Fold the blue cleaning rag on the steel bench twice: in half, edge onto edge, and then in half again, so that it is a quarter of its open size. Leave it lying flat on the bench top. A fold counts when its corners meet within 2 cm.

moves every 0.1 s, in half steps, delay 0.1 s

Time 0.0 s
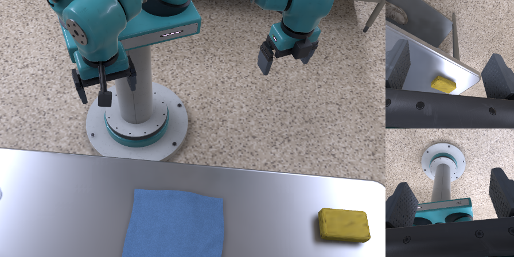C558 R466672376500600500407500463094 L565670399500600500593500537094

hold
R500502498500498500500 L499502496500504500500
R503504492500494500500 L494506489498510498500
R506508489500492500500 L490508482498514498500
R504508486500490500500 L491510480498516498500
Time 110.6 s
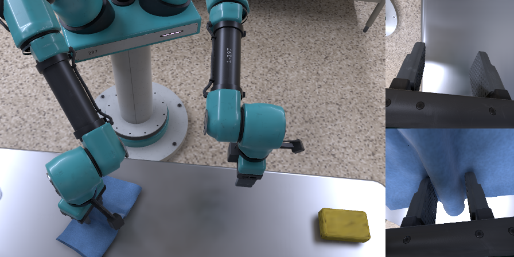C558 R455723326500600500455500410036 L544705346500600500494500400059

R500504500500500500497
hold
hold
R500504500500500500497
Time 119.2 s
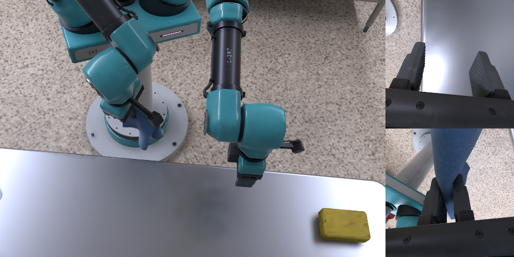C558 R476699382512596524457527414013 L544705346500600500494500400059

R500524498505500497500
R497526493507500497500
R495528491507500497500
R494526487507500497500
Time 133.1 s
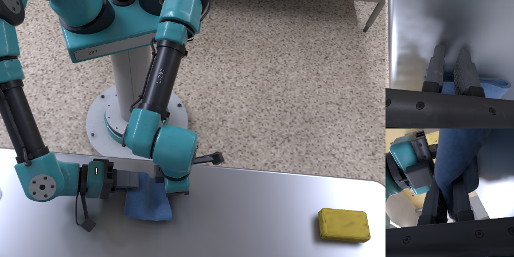C558 R483712340597523508477597498012 L505724343500600499512499401016

R502504500499500506500
hold
hold
hold
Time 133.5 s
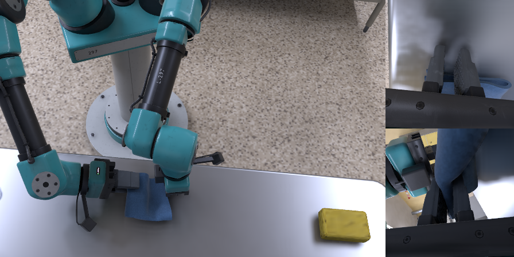C558 R483712340596527507473596498012 L505724343500600499512499401016

R500500500500500498500
R500498500501500496500
R498496500501500494500
R498494500501500492500
R498494500501500490500
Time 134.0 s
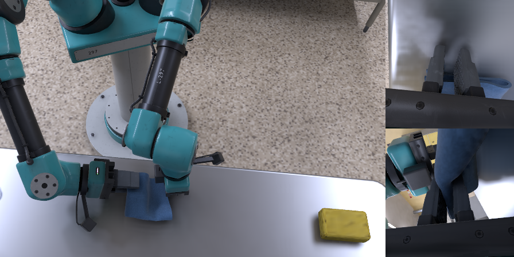C558 R483712340597524507476597498012 L505724343500600499512499401016

R500492500501500490500
R498492500499500490500
R498492500499500490500
R498492500502500488500
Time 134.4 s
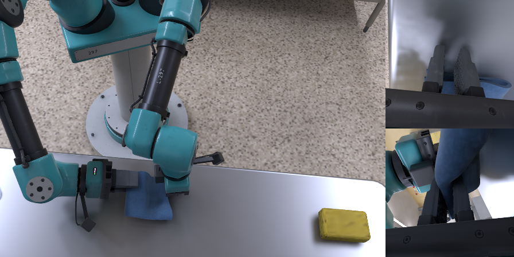C558 R483710340598517508483598498012 L505724343500600499512499401016

R500490500502500488500
R498492500501500490500
R498492500501500492500
R500494500501500492500
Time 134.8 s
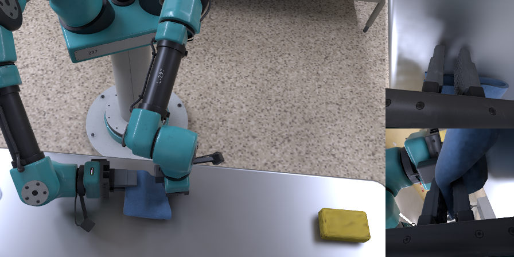C558 R483709340599510508490600499012 L505724343500600499512499401016

R500494500499500492500
R500494500499500494500
R500494500501500494500
R500496500
